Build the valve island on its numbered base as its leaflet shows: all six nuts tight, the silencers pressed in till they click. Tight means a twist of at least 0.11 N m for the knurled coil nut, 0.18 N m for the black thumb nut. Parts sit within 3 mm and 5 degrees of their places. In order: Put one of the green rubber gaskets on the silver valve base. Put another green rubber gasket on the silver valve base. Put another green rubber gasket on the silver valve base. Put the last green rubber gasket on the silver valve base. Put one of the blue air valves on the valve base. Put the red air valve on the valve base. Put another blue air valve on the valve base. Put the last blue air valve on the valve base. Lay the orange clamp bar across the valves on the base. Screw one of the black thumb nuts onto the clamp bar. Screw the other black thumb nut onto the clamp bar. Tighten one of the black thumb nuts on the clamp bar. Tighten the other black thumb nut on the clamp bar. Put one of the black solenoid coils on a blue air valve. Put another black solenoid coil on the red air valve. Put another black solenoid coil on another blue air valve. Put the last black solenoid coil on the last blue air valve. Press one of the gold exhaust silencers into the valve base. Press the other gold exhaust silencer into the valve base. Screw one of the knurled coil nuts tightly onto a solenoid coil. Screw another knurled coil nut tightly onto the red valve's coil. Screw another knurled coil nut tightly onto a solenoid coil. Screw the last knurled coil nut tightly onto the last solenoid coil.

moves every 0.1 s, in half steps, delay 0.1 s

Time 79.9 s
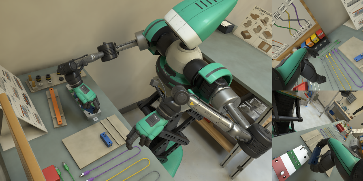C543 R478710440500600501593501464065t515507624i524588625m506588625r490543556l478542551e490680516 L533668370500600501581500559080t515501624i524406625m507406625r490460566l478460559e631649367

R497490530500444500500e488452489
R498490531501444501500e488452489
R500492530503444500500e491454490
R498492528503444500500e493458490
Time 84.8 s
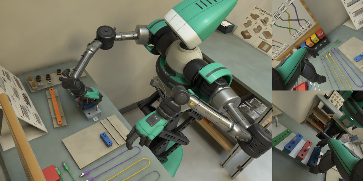C543 R477722455499600502579500561079t515500624i524594625m506594626r490541562l478540556e487656511 L533668370500600501581500559077t516499624i524408625m507408625r490460566l478460559e631649367

R495470512500514500500r500500502l500500502 L491514514500530500500t499488500i500512500m500512500
R489462521499526499500r500500502 L486518518499540499500t499489500i500512500m500512500
R483462532499538499500 L483524520499546499500t500490500i500512500m500512500
R479466540499550499500r500500502l501500501e486484566 L482526522500550500500t500491500i500505500m500505500
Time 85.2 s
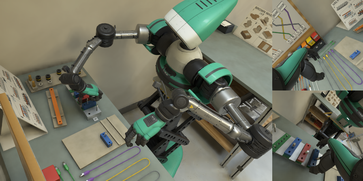C543 R475715459500600501588500547079t515500624i524594625m506594626r490541565l478539559e485654518 L530673373501600501593499536044t515484625i524426625m507425626r490460566l478460559e632650367

R478470544500556500500e489482574 L483526523500552500500t500497500i500504500m500505500
R479468546500556500500 L483526523500554500500t500497500i500502500
R479470546499556499500 L483528523500554500500
R476470545499556499500 L482526522501552501500t501488498i499506499m500506498r500499498l501500499
